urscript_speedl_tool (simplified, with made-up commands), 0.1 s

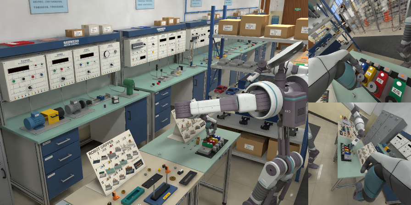R 882 785 2517, 0 100 0, -93 0 -36, 22, tips 24 29 133, 25 88 135, 9 54 92. L 472 1057 2198, 0 100 0, -91 0 -42, 5, tips 13 -39 154, 34 -74 156, 9 -55 87. Base. Camera 1169, 0 34 94, 100 0 0

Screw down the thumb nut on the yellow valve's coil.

right: speedl(in_tool([0.000, 0.000, 0.000, 0.00, 0.00, 0.00]), a=5)
right: rq_move(208)
right: set_thumb([0.000, 0.000, 0.000])
right: set_index([0.000, 0.000, 0.000])
right: set_middle([0.000, 0.000, 0.000])
left: speedl(in_tool([0.000, 0.000, 0.000, 0.00, 0.00, 0.00]), a=5)
left: rq_move(255)
left: set_thumb([0.005, -0.009, 0.002])
left: set_index([0.000, 0.000, 0.000])
left: set_middle([0.000, 0.000, 0.000])
set_base([0.000, 0.000, 0.00])
